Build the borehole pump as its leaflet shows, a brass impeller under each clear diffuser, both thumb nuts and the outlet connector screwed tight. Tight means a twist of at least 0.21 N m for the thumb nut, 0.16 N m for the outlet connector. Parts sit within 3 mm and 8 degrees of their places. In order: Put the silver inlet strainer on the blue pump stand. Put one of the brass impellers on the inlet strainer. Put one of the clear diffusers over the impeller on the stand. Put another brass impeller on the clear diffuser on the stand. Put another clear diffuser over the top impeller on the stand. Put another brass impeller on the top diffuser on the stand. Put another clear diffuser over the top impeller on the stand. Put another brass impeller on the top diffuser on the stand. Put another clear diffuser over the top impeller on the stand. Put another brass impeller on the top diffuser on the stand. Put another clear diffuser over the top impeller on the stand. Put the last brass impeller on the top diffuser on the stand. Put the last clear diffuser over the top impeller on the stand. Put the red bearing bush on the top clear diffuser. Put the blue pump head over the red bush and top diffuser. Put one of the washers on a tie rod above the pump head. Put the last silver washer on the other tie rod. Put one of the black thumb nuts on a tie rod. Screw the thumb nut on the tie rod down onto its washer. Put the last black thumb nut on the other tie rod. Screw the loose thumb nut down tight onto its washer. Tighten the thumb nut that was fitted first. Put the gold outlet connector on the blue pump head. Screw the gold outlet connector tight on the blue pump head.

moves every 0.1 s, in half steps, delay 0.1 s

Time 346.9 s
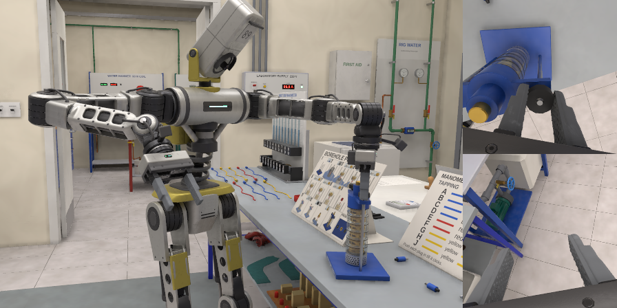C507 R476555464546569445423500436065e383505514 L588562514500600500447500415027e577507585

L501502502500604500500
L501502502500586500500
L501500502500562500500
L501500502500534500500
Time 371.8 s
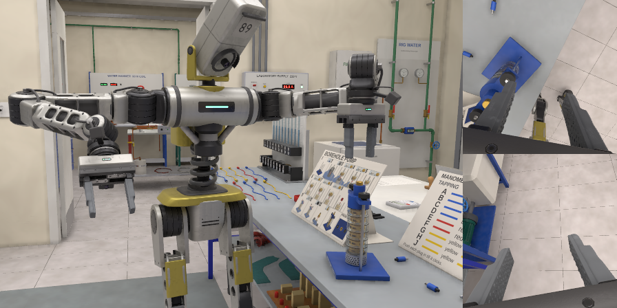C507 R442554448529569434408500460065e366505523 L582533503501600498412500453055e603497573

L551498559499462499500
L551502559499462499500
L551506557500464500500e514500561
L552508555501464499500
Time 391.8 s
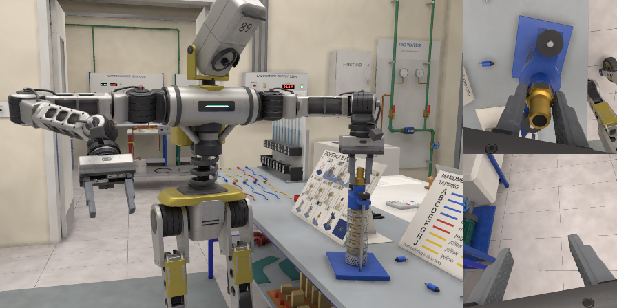C507 R442554448529569434408500460065e366504523 L589555528500600500401500511030e609504597

L500500500500500500511
hold
hold
L500500500500492500500
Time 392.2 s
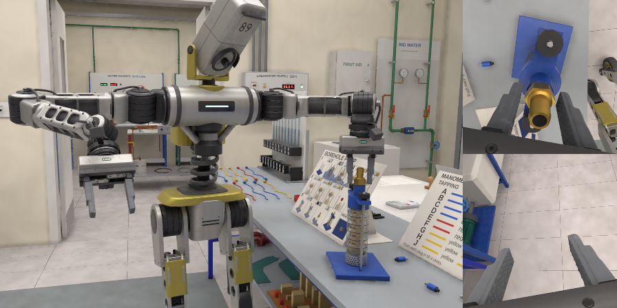C507 R442554448529569434408500460065e366504523 L589555528500600500401500511041e609504597

L500500500500454500500
L500500500500414500500
L500500500500396500500
L500500500500392500500
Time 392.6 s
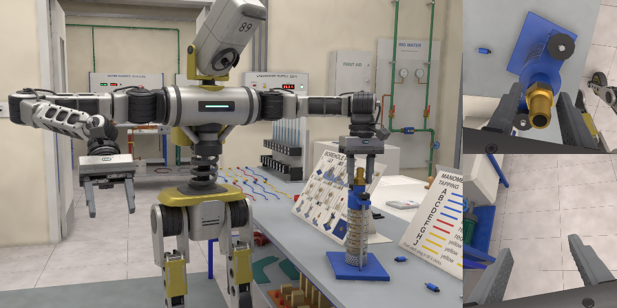C507 R442554448529569434408500460065e366504523 L589555528500600500405500468041e609504597

L500500500500392500500e499494501
L500500500500392500500
L500500500500392500500
L500500500500392500500
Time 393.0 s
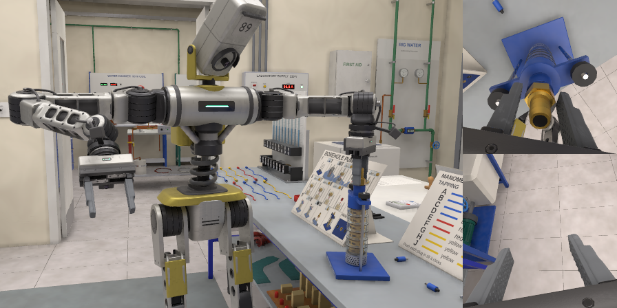C507 R442554448529569434408500460065e366504523 L589555528500600500459500409041e609504597

L500500500500392500500
L500500500500392500500
L500500500500392500500e501496499
L500500500500392500500
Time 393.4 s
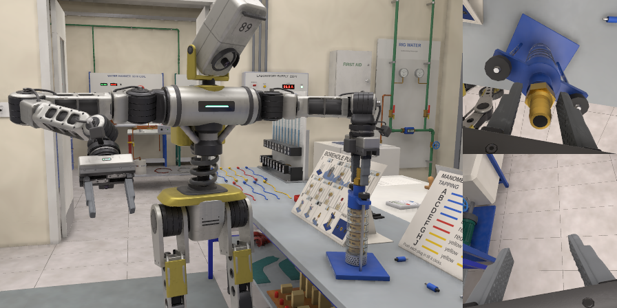C507 R442554448529569434408500460065e366504523 L589555528500600500538500407041e609504597

L500500500500392500500
L500500500500392500500
L500500500500392500500e501496499
L500500500500392500500
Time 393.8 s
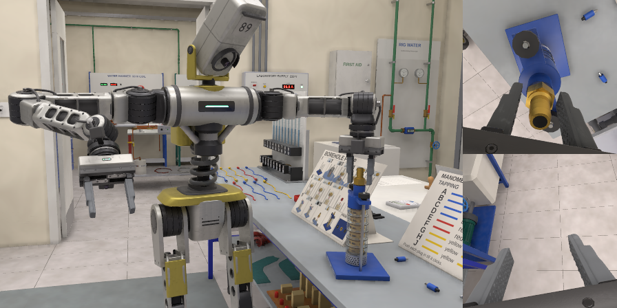C507 R442554448529569434408500460065e366504523 L589555528500600500593500464041e609504597

L500500500500392500500
L500500500501392501500
L500500500500392500500
L500500500500392500500e501496501
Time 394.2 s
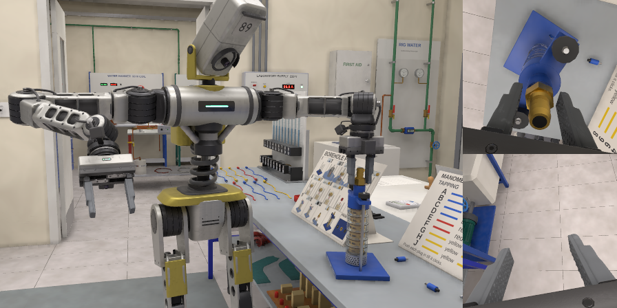C507 R442554448529569434408500460065e366504523 L589555528500600500590500543041e609504597

L500500500499392501500
L500500500499392501500
L500500500500392500500
L500500500500392500500e501496499
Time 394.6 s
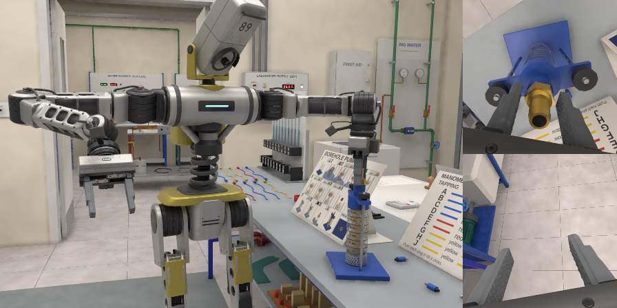C507 R442555448529569434408500460065e366504523 L589555528499600500530501595041e609504598

L500500500500394500500
L500500500500396500500
L500500500500414500500
L500500500500438500500
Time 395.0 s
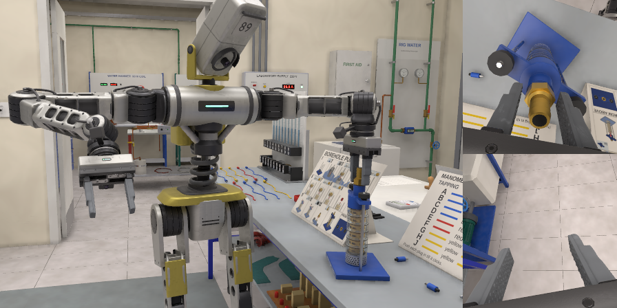C507 R442554448529569434408500460065e366504523 L589555528500600500454500589041e609504597

L500500500500468500500
L500500500500490500500
hold
L500500500500500500476
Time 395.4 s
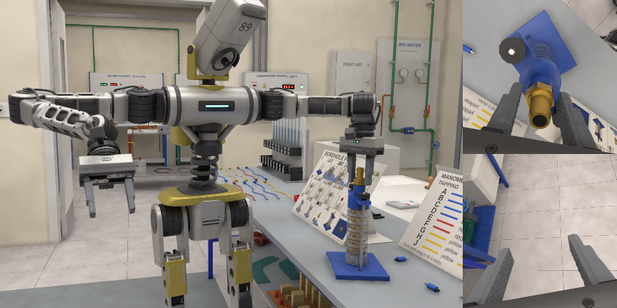C507 R442554448529569434408500460065e366504523 L589555528500600500437500577041e609504597

hold
hold
hold
L500500500500508500500
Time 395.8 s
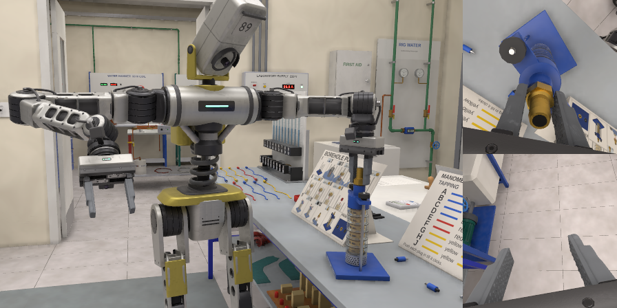C507 R442554448529569434408500460065e366504523 L589555528500600500437500577030e609504597

L500500500500546500500
Re500502500 L500500500500586500500e500494500
L500500500500604500500
L500500500500608500500
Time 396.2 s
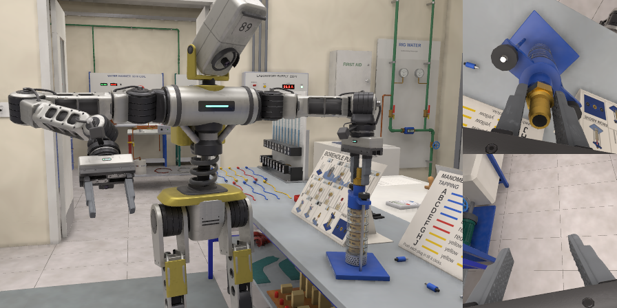C507 R442555448529569434408500460065e366504523 L589555528500600500475500597030e609503598

L500500500500608500500
L500500500500608500500
L500500500500608500500
L500500500500608500500e501496499
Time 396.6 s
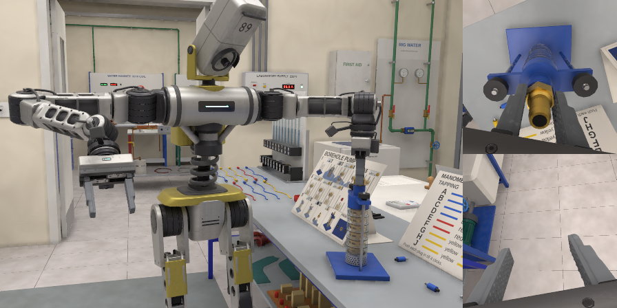C507 R442554448529569434408500460065e366504523 L589555528499600500553500585030e609504597

L500500500499608499500
L500500500499608499500
L500500500500608500500
L500500500500608500500
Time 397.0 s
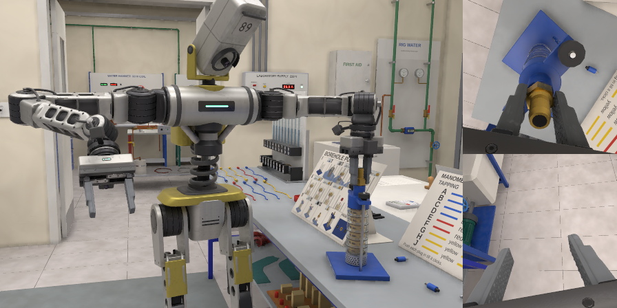C507 R442554448529569434408500460065e366504523 L589556528499600500598501519030e609504597

L500500500499608499500e501496501
L500500500499608499500
L500500500500608500500
L500500500499608499500
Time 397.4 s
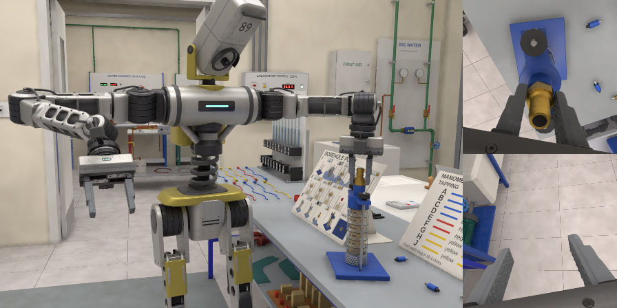C507 R442554448529569434408500460065e366504523 L589556528500600501581501442030e609504597

L500500500499608499500
L500500500500608500500e501496501
L500500500500608500500
L500500500499608499500
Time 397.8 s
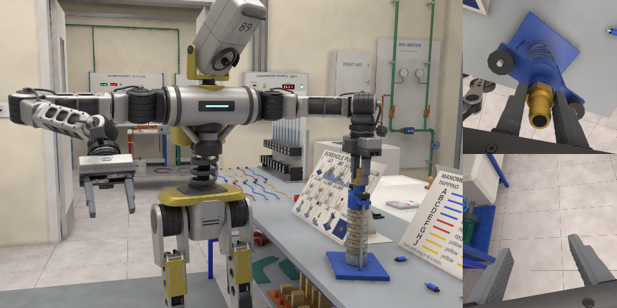C507 R442554448529569434408500460065e366504523 L589556528500600501514501401030e609504597

L500500500499610499500
L500500500500608500500
Re500502500 L501500499500608500500e500494503
L501500499500608500500
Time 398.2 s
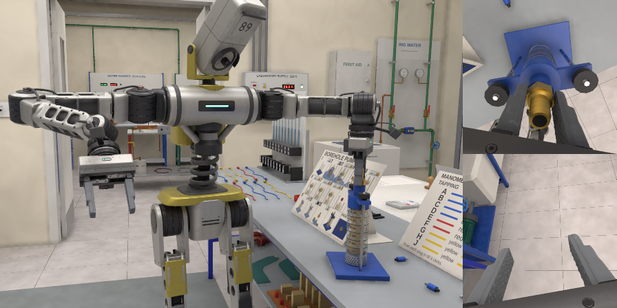C507 R442555448529569434408500460065e366504523 L589556528500600501437501422030e609504597

L501500499500608500500
L501500499499604501500
L500500500500586500500
L500500500500562500500
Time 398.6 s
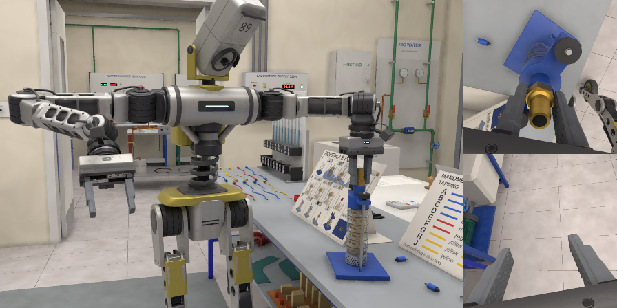C507 R442554448529569434408500460065e366504523 L589556528500600500401500489030e609504597

L500500500499534501500
hold
hold
L501500499500500500515
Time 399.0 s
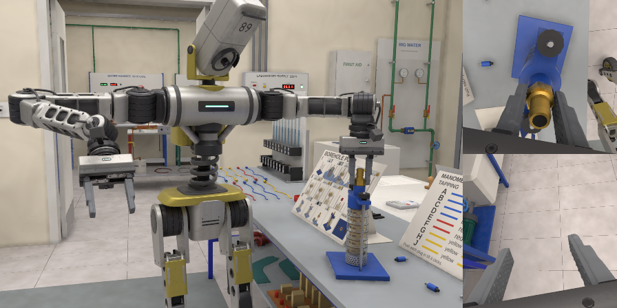C507 R442554448529569434408500460065e366504523 L589556528500600500401500510030e609504597

L501500499500500500511
L500500500
hold
L499500501500492500500
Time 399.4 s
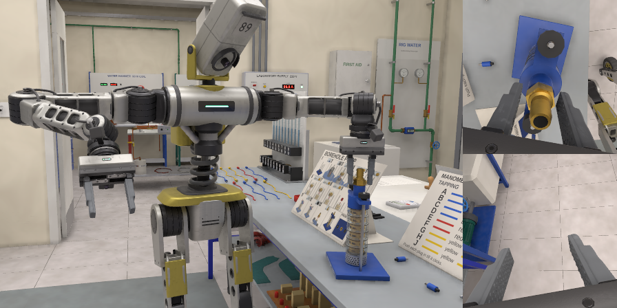C507 R442554448529569434408500460065e366504523 L589556528500600500401500511041e609504597

L500500500500454500500
L500500500500414500500e499494501
L500500500500396500500
L500498500500392500500
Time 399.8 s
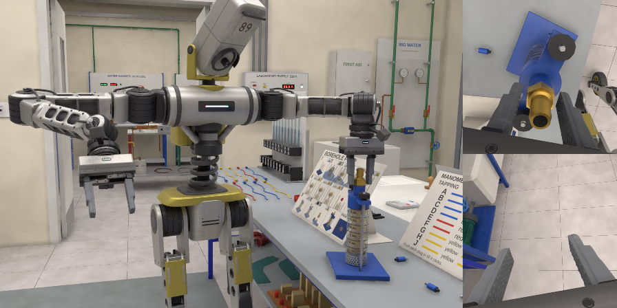C507 R442554448529569434408500460065e366504523 L589556528500600500405500468041e609504597

L500500500500390500500
L500500500500390500500
L500500500500392500500e501496499
L500500500500392500500
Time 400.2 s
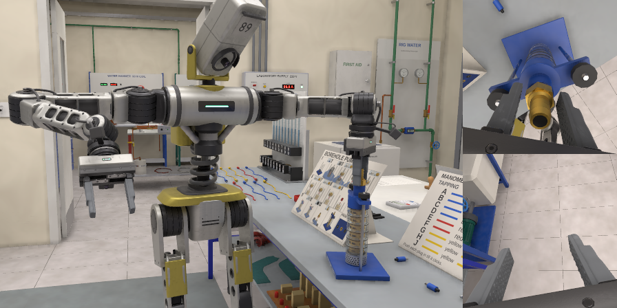C507 R442554448529569434408500460065e366504523 L589556528500600500459500409041e609504597

L500500500500392500500
L500502500500392500500
L500500500500390500500
L500500500500390500500e501496499
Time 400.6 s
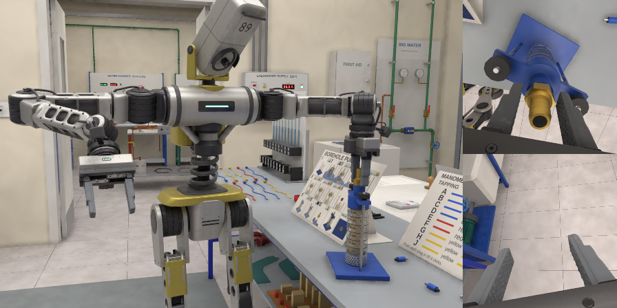C507 R442554448529569434408500460065e366504523 L589556528500600500539500408041e609504597

L500500500500392500500
L500498500500392500500
L500500500501392501500
L500500500500392500500e501496499
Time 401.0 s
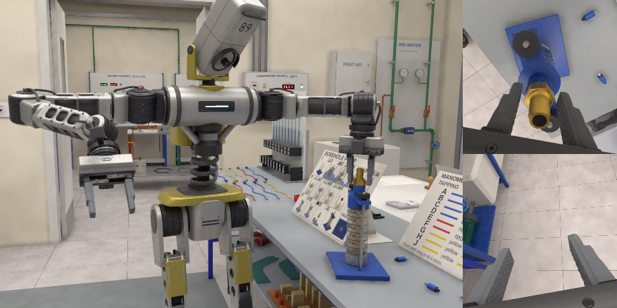C507 R442554448529569434408500460065e366504523 L589556528500600500594500466041e609504597

L500500500500392500500
L500500500500390500500
L500502500500390500500
L500500500500392500500
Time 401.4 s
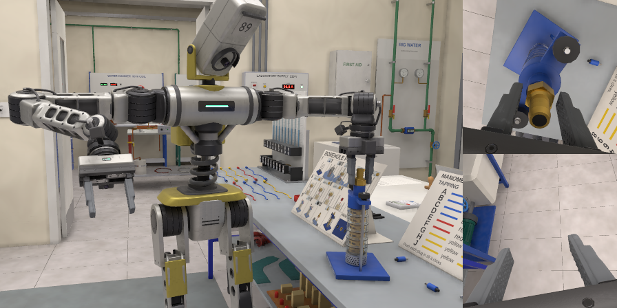C507 R442554448529569434408500460065e366504523 L589556528500600500589500546041e609504597

L500498500500392500500e499494501
L500500500500396500500
L500500500499414501500
L500500500499438501500
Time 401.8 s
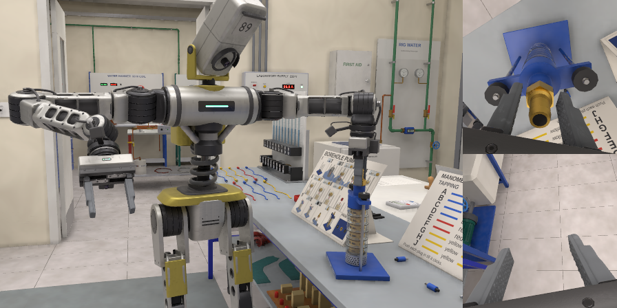C507 R442554448529569434408500460065e366504523 L589556528500600500531500595041e609504597

L500500500500466500500
hold
hold
L500500500500500500476
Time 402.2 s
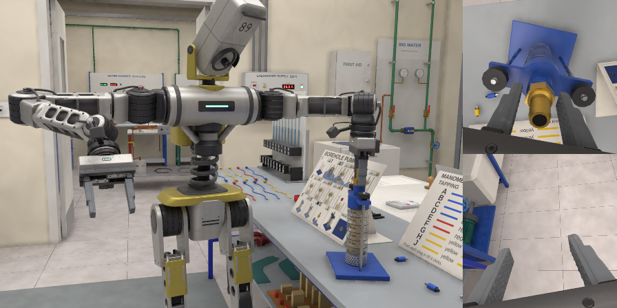C507 R442555448529569434408500460065e366504523 L589556528500600500510500600041e609504597

hold
hold
hold
L500500500500508500500
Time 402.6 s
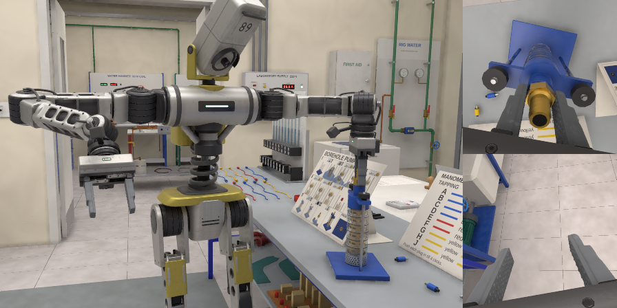C507 R442554448529569434408500460065e366504523 L589556528500600500510500600030e609504597

L500500500500546500500
L500500500500586500500
L500500500500604500500
L500500500500608500500e501496499
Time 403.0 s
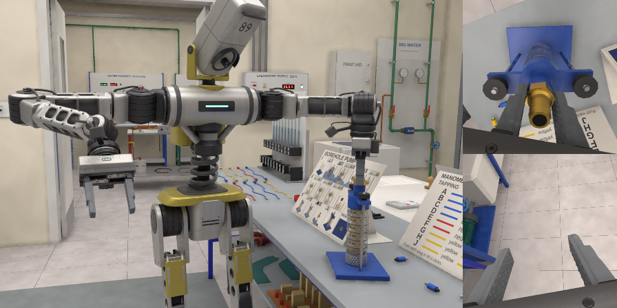C507 R442554448529569434408500460065e366504523 L589556528500600500551500586030e609504597

L500500500500610500500
L500500500500608500500
L500500500500608500500
L500500500500608500500
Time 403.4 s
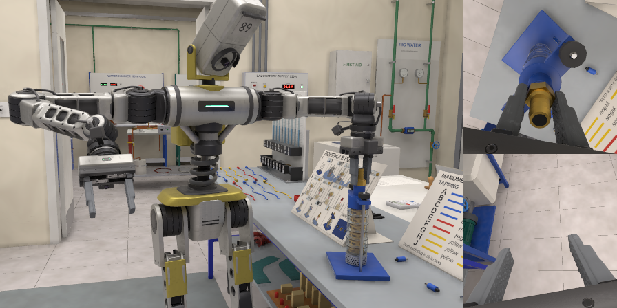C507 R442554448529569434408500460065e366504523 L589556528499600500598501522030e609504597

L501500501499608499500e501496501
L501500501499608499500
L501500501500610500500
L501500501499610499500
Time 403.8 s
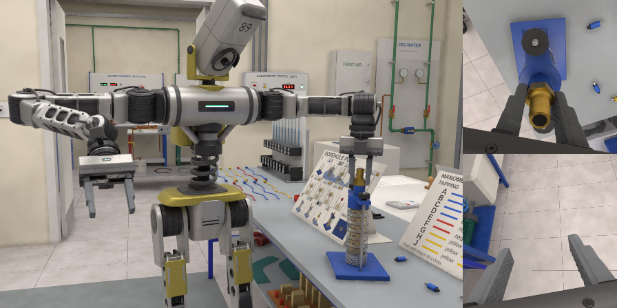C507 R442555448529569434408500460065e366504523 L589556528499600500583501444030e609504597

L501500501499608499500
L501500501499608499500e501496501
L503500500499608499500
L503500500499608499500
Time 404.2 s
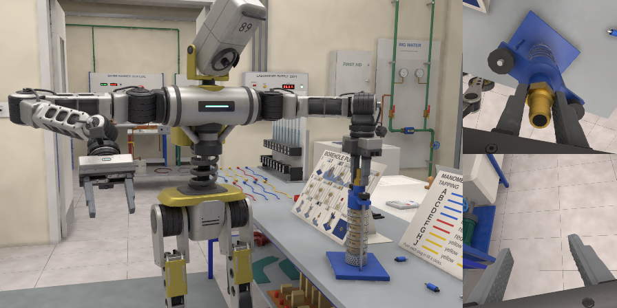C507 R442555448529569434408500460065e366504523 L589556528500600501515501401030e609504597

L503500500499608499500
L503500500499606499500e501496501
L500500500500590500500
L499500501500566500500
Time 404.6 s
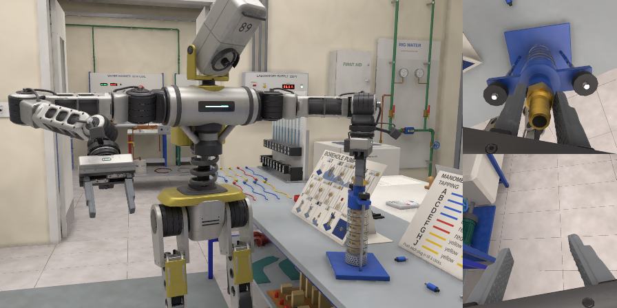C507 R442554448529569434408500460065e366504523 L590556528500600500443500418032e609504597

L499500501500536500500
hold
hold
L500500500500502500515
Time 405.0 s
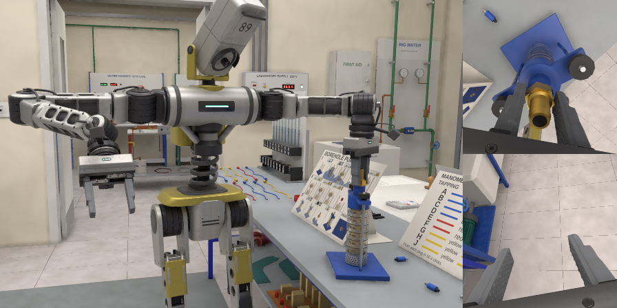C507 R442554448529569434408500460065e366504523 L589556528500600500426500433032e609504597

L500500500500502500509
hold
hold
L500498500
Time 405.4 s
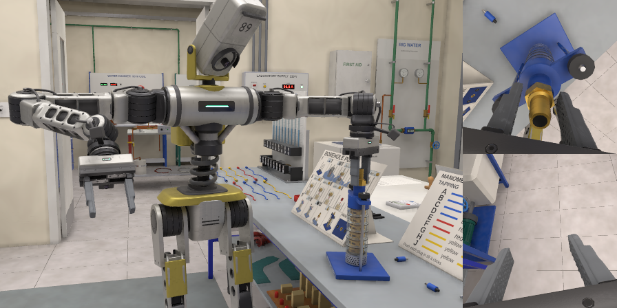C507 R442554448529569434408500460065e366504523 L589556528500600500425500433041e609504597

L500488500
L500472500
L501448501
L503432506500502500500
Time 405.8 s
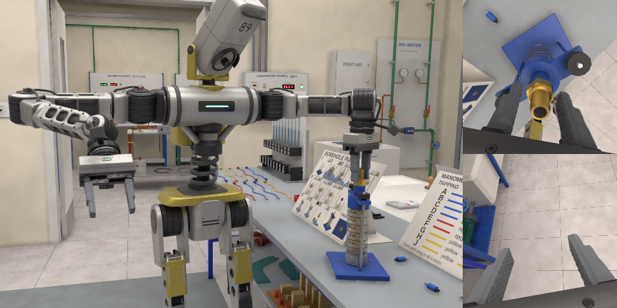C507 R442554448529569434408500460065e366504523 L590550528500600500425500433041e609502597

L505440523500508500500
L511458547500514500500
L519472573500522500500
L523480591500528500500
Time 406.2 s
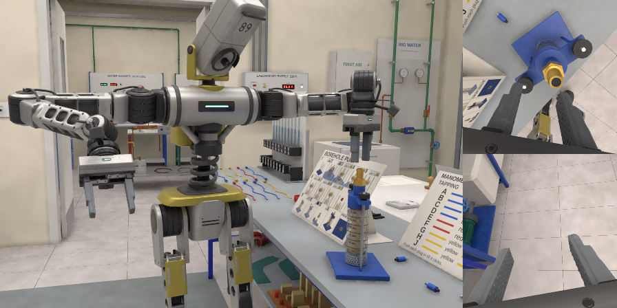C507 R442555448529569434408500460065e366504523 L592539538500600500419500442041e609501606

L526484594500530500500
L523486586503526500500
L515490563503520500500
L509494538500512500500
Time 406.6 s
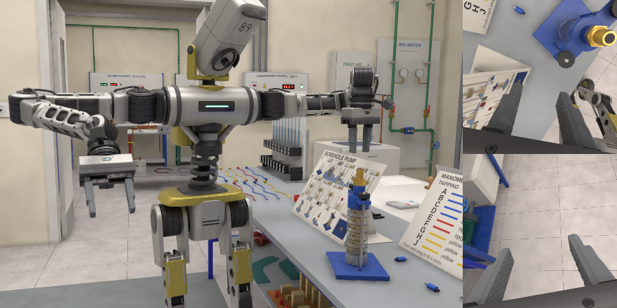C507 R442554448529569434408500460065e366504523 L596536556500600500409500458041e605502624

L505498517500506500500
hold
hold
hold
